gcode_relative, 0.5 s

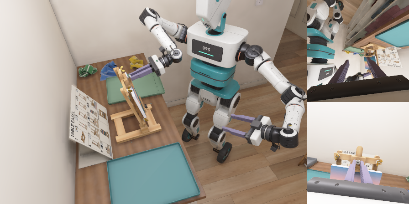R 586 -181 368, 84 -50 -22, -51 -86 0, 17. L 465 329 236, -10 -92 -38, 98 -1 -22, 70. Base. Camera 1165 546 1042, -51 -52 -69, -65 75 -9

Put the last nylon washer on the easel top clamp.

T1 G91 G1 X3.4 Y-0.8 Z-1.4 A0.0 B0.0 C0.0 S13.0
